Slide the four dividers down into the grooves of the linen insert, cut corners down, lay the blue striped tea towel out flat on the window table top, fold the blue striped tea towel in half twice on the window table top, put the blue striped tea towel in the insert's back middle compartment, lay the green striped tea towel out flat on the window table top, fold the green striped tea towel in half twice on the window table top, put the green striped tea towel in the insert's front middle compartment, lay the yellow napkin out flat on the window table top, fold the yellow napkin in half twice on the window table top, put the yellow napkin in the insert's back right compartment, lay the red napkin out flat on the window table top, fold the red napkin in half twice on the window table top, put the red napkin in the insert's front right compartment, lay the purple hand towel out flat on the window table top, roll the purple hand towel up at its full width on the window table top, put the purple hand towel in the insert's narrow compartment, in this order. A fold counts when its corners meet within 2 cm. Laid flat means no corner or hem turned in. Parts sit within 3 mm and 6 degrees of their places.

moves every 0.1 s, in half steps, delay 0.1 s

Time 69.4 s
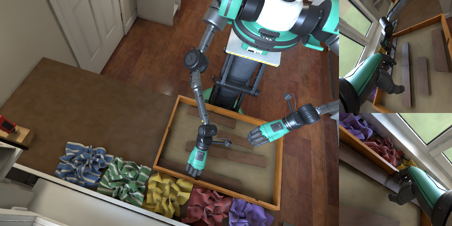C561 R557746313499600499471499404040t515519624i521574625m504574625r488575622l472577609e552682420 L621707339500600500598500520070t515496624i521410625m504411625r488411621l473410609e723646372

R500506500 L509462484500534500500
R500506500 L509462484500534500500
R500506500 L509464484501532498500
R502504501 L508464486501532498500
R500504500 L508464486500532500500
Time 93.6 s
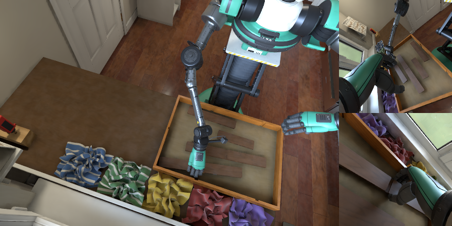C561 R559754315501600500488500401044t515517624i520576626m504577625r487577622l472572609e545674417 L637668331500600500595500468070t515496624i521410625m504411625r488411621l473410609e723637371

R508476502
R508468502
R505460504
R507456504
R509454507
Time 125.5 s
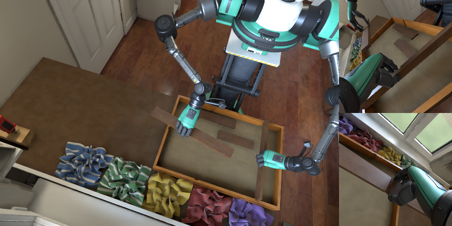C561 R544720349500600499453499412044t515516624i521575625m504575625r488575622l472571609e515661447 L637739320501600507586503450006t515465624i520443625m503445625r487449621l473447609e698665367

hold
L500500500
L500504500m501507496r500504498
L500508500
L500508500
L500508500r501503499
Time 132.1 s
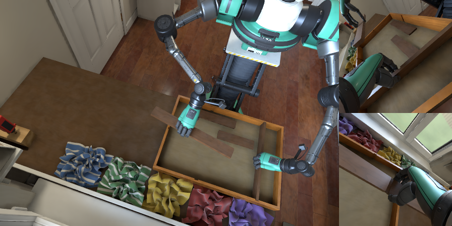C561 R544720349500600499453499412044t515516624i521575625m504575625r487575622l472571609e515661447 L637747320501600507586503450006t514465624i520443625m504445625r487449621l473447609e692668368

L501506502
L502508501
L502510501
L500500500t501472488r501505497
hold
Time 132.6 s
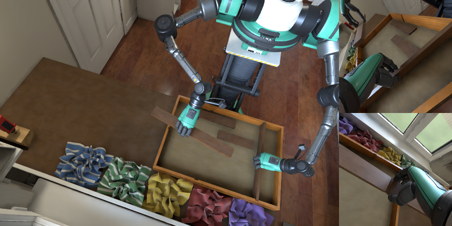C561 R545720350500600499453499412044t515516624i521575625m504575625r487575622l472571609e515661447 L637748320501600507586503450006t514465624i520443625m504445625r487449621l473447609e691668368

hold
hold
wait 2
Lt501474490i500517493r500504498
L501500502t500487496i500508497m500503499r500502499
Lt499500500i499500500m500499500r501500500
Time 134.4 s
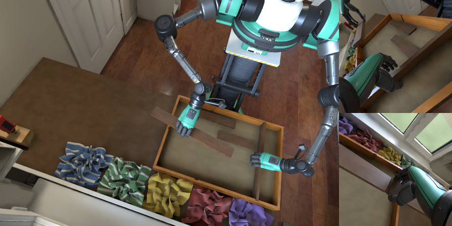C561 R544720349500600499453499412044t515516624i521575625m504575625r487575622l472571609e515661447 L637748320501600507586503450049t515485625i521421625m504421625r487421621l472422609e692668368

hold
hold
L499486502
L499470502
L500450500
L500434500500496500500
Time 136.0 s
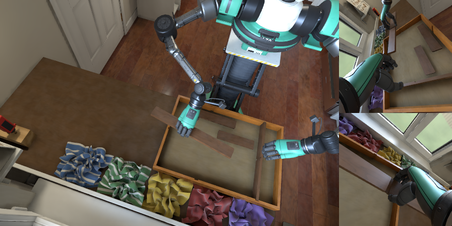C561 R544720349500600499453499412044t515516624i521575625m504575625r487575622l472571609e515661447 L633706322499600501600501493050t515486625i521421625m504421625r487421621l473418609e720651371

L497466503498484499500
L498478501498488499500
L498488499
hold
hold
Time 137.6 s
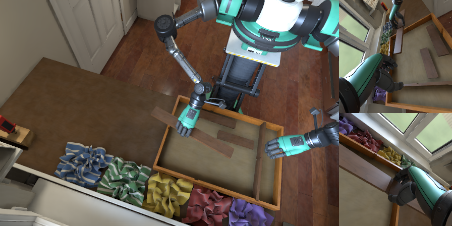C561 R544720349500600499453499412044t515516624i521575625m504575625r487575621l472571609e515661447 L632701322499600500600501502050t515486625i521420625m504421625r487421621l473418609e722649371

Lt500519500i502481500m502482501r501530480l503525492
Lt500521499i502482499m502478500r503537456l506539473
Lt500516498m502482499r503523453l505532456
Li501493498r501507473l502514465
Ll501502482
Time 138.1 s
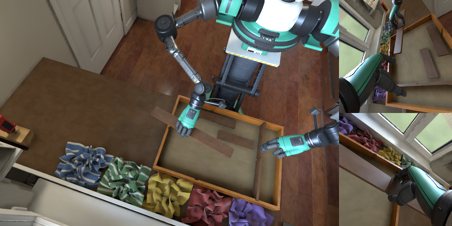C561 R544720349500600499453499412044t515516624i521575625m504575625r487575621l472571609e515661447 L632701322499600500600501502096t515510623i523397625m506395626r490461572l479462572e722649371

Lr500500498
Lr500500498l501500498
Lr500500498l500500498
Lr500500498l500500498
Ll500500498
Lr500499499
Lr500499499
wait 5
R502494501496500501500 L498492501500496500500t500491502i500507502m500503500
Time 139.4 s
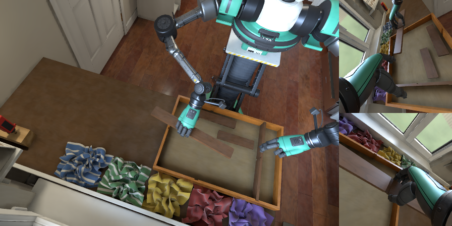C561 R544720349500600499453499412044t515516624i521575625m504575625r487575621l472571609e515661447 L632701322499600500600501502096t515512623i524394624m507394625r490460566l479462560e722649371

R506492502491498504500 L493482502500490500500t500486502i500513502m500509500e502486499
R508488502486496506500 L489472501500484500500t500484501i500515501m500512500e502482499
R510484503483496510500 L485464502500480500500t500489500m500512500e502482499
R510482501478496510500 L480460505500476500500t500490500i500509499m500512500e501482498
R513484499476496512500 L477456508500474500500i500510500m500512500
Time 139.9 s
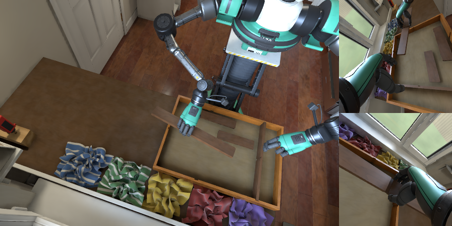C561 R546717349494599488455487412044t515516624i521575625m504575625r487575621l472571609e515661449 L630695322500600500599500515069t515494625i524411626m507408625r490460566l479462560e723646371

R513482499474494511500 L476456510500472500500t500494500i500504500m500511500
R515480500474494511500 L476458510500472500500i500504500m500505500
R515482500474494511500 L472464511500472500500t500497500m500503500
R517484499474496511500 L468470510500472500500i500503500m500502500l500499499
R517486499474496511500 L466474511500474500500t500491499i499506500m500506499r500500498l500499498
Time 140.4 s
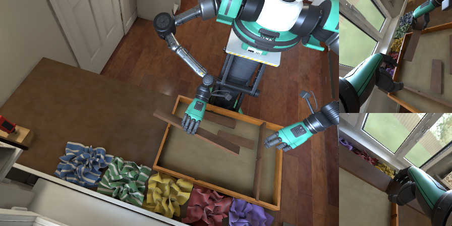C561 R549712348484592463463460416044t515516624i521575625m504575625r487575621l472571609e514663454 L622684325500600500591500541051t515486625i524420626m507420625r490460566l479461560e721641370

R519486499474496511500 L466476509500474500500t500499500i500501500m500501500r500500499l500500499
R519486499474496511500 L464478511500474500500i500499500m500499500r500500501l500500501
R519488497472496511500 L462482510500474500500r500500501l500500501
R520486495472496511500 L459484511500476500500e467484484
R522488496473496509500e507516496 L457488511500476500500m500499500
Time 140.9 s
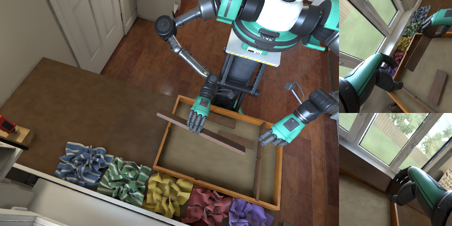C561 R553709346478580444470440426044t515516624i521575625m504575625r487575621l472571609e516667456 L614679327500600500581500559048t515485625i524421626m507421625r490460566l478461560e715639367

R522490496474496509500 L457488511500476500500
R522490496472496511500 L457488511500476500500
R524492496472496511500 L459492513498476499500
R524492496473496509500 L459494513498476499500
R522492496473498509500 L461494512500478500500
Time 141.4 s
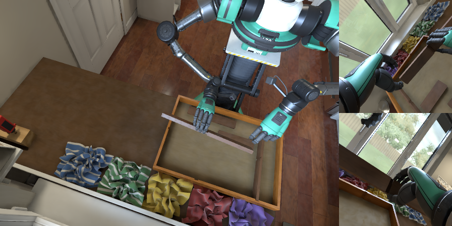C561 R559705344474562426479421442044t515516624i521575625m504575625r487575621l472571609e518672454 L603677330500600500566500575049t515485625i524421626m507421625r490460566l478461560e705636363

R524494496473498509500 L464496509500480500500
R526496495472498511500 L467498507500482500500
R526496495472498511500 L467500507500482500500
R524496494473498509500e523520477 L471500508500482500500
R524496494473498509500 L473500509498482499500
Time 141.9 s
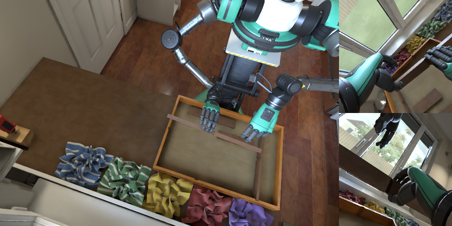C561 R565703343471539413487408463044t515516624i521575625m504575625r487575621l472571609e524679451 L593677332500600500552500586049t515485625i524421626m507420625r490460566l478461560e693635361

R525496493473500509500 L474500509498484499500
R526500495474500509500 L477504508500486500500
R527498493473500509500 L479504507500486500500
R526498495473500509500 L479506507500486500500
R523498494477500508500 L480504505500488500500e472492503
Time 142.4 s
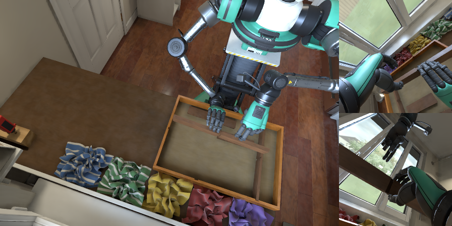C561 R572702341469514406496401487044t515516624i521575625m504575625r487575621l472571609e531685445 L587677333500600500539500592049t515485625i524421626m507420625r490460566l478461560e684634360

R516498494482500505500 L484504506500490500500
R511498497486500504500 L488500505500492500500
R511500499491500504500 L493504504500494500500
L496500501
R502498499498500499500
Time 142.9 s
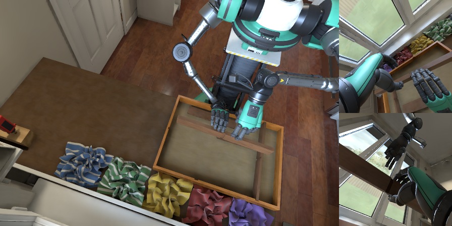C561 R576701339468500405500400500044t515516624i521575625m504575625r487575621l472571609e538688441 L584678334500600500532500595049t515485625i524421626m507420625r490460566l478461560e678633361

hold
hold
L501518502
L503536505
L503548505
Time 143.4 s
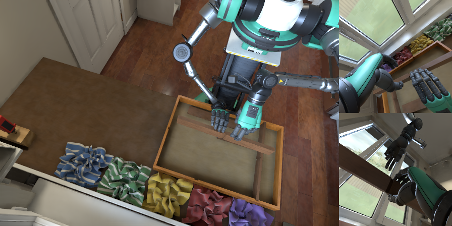C561 R576701339468500405500400501044t515516624i521575625m504575625r487575621l472571609e538688440 L584681334500600500532500595049t515485625i524421626m507420625r490460566l478461560e678634361

L501542504
L501528504
hold
hold
hold
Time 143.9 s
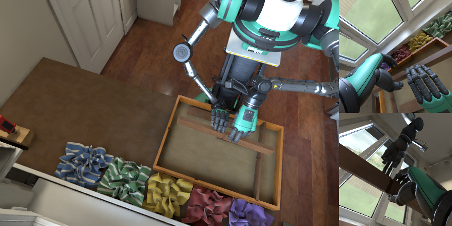C561 R576701339468500405500400500044t515516624i521575625m504575625r487575621l472571609e538688440 L584688335500600500532500595049t515485625i524421626m507420625r490460566l478461560e678638361

L500502500
L500506500
L500510500
L500510500
L500510500
L500510500
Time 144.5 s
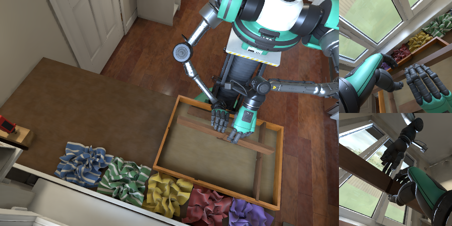C561 R576701339468500405500400500044t515516624i521575625m504575625r487575621l472571609e538688440 L584690335500600500532500595049t515485625i524421626m507420625r490460566l478461560e678639361

L502512501
L502512501
L500512500
L500510500
L499510502
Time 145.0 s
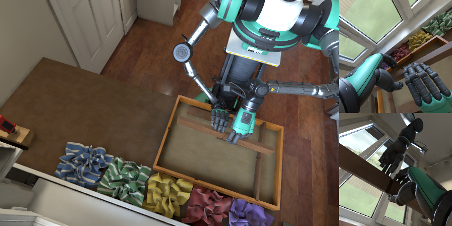C561 R576701339468500405500400500044t515516624i521575625m504575625r487575621l472571609e538688440 L584693335500600500532500595049t515485625i524421626m507420625r490460566l478461560e678641361

L501510502
L500510500e501498498
L500512500
L500512500
L500510500
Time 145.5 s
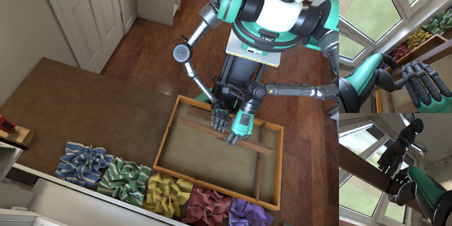C561 R576701339468500405500400500044t515516624i521575625m504575625r487575621l472571609e538689440 L584696335500600500532500595049t515485625i524421626m507420625r490460566l478461560e678641361

L502510501
L499510502
L500510500
hold
L500502500
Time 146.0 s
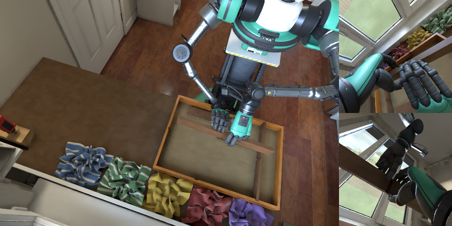C561 R576701339468500405500400500044t515516624i521575625m504575625r487575621l472571609e538688440 L584699335500600500532500595049t515485625i524421626m507420625r490460566l478461560e678643361

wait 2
Lt500496500i500503500m500503500
Lt500495500i500505500m500505500
Lt500495500i500505500m500505500
Lt500495500i500506500m500505500
Lt500495500i500506500m500505500
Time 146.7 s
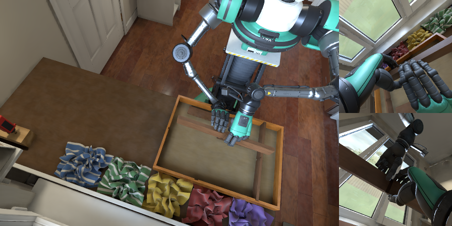C561 R576701339468500405500400500044t515516624i521575625m504575625r487575621l472571609e538688440 L584699335500600500532500595040t515481625i524426626m507425625r490460566l478461560e678643361

Lt499495500i500506500m500505500
Lt499495500i500506500m500505500
Lt500495500i500506500m500505500
Lt500494500i500506500m500505500
Lt500494500i500506500m500505500
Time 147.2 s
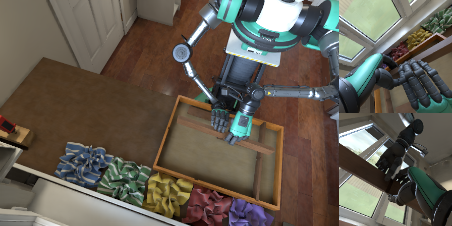C561 R576701339468500405500400500044t515516624i521575625m504575625r487575621l472571609e538688440 L584699335500600500532500595024t515474625i524435626m507433625r490460566l478461560e678643361

Lt500495500i500501500m500505500
Lt500494499m500505500
Lt500494500m500505500
Lt500498499i500503499m500501499
Lt501487495i499509497m499507496r500500499l501500499
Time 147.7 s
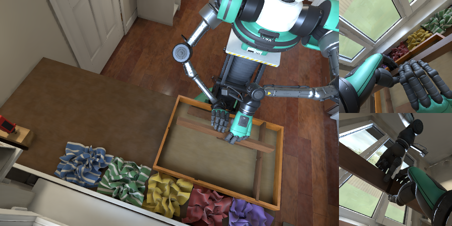C561 R576701339469500405500400500044t515516624i521574625m504574625r487575621l472571609e538688440 L584699335500600500532500595013t515466625i524437626m507438626r490460566l478461560e678643361

Lt503475489i498514495m499513493r500500497l501500497
Lt504469486i497517494m499516492
Lr500500497l501500497
Ri499484497m501488497r501495499 Lr500500497
Lr500500497l500500498
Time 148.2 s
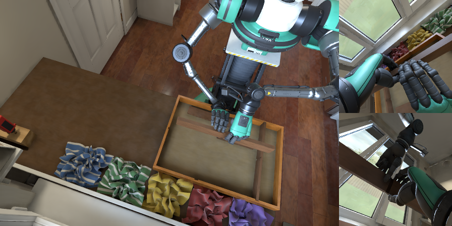C561 R576701339469500405500400500044t515516624i521574625m504574625r487575621l472571609e537688440 L584699335500600500532500595010t515465624i524440625m507439625r490460562l479461556e678643361

Lr500500497l500500498
hold
Lr500499497l500499498
hold
hold
Lr499499499l500499498
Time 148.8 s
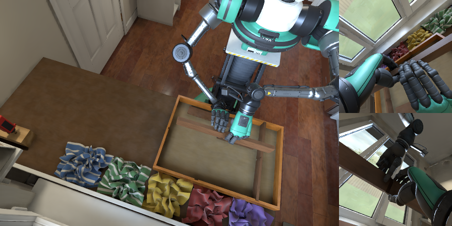C561 R576701339469500405500400500044t515516624i520575625m504575625r488575621l472571609e537688440 L584699335500600500532500595010t515464624i524440625m507439625r490459557l479460553e678643361

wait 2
Rt501524495i500488498m500492498r500496499 Lr500498499l500499500
Rt500507499i500497499m500497499r500499500
Rt500499500i500501500m500501500r500501500l500501500
Rt500499500i500502500m500502500r500502500l500502500
Rt500499500i500502500m500502500r500503500l500503500
Rt500499500i500503500m500503500r500503500l500503500
Rt500495500i500506500m500506500r500506500l500508500
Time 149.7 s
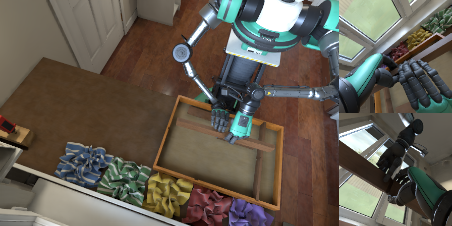C561 R576701339468500405500400500049t515512624i520577625m504577625r488577621l472572609e538688440 L584699335500600500532500595010t515465624i524440625m507439625r490457556l478458551e678643361

Rt500493500i500508500m500508500r500508500l501512500
Rt500495500
Rt500499500
Rt500502500l500502500
Rl499502500
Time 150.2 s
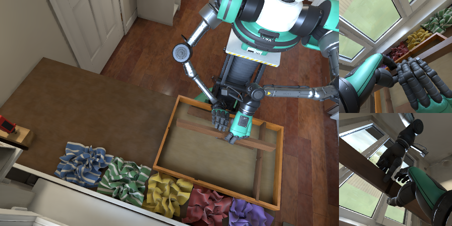C561 R576701339468500405500400501064t515506624i521585625m504585625r488585621l473585609e538688440 L584699335500600500532500595010t515465624i524440626m507439625r490457556l478458551e678643361

Rl499502500
Rt500501500
hold
hold
R504498522
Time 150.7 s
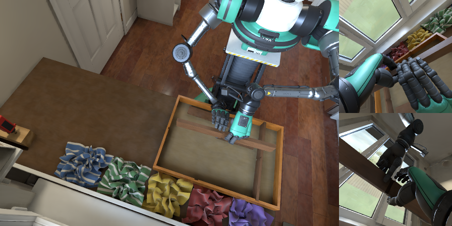C561 R576701339468500405500400500062t515508624i521585625m504585625r488585621l472588609e538688440 L584699335500600500532500595010t515465624i524440626m507439625r490457556l478458551e678643361

R510498544
R513500556
R512500551e488496520
R508500531
R503500511
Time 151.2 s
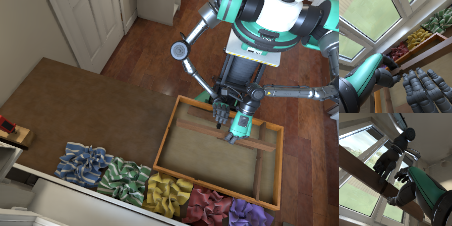C561 R578701349468500405500400500062t515508624i521585625m504585625r488585621l472588609e535689445 L584699335500600500532500595010t515465624i524440626m507439625r490457556l478458551e678643361

hold
hold
R498500508504500499500t500498500i500502500m500503500r500503500l500503500 L507496498
R495502517511500497500t500492500i500508500m500508500r500509500l500506498 L513494491
R494504527516500494500t500487500i500513500m500513500r500513500l500510496 L519492485
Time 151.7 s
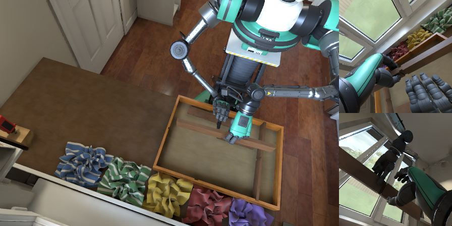C561 R578701351468501405500400499063t515508624i521586625m504586625r488586621l472589609e534688446 L584699335500600500532500595010t515465624i524440626m507439625r490457556l478458551e678643361

R495506534521500493500t500484499i500513500m500516500r500516500l500512495 L524492482
R493510538527500491500t500487499i500509500m500513500r500510500l500510495 L531490478
R492512537530500490500i500505500r500507500 L534490476500502500500
R494512536532500490500i500504499 L536488477500506500500
R495514532532500490500 L533490478500508500500
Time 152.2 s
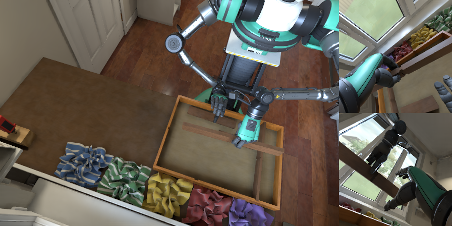C561 R576705359469522408493403479096t515488623i521603625m504606626r487605622l472604603e528685454 L591698330500600500532500595010t515465624i524440626m507440625r490457556l478458551e685642361

R496516528532500490500 L530492482499508502500
R498518522532500490500 L525496486499508502500e529492502
R499518518532500488500 L524498488500508500500
R498520516530500488500 L523496486500508500500
R498522514532500490500e486484506 L525498486500508500500
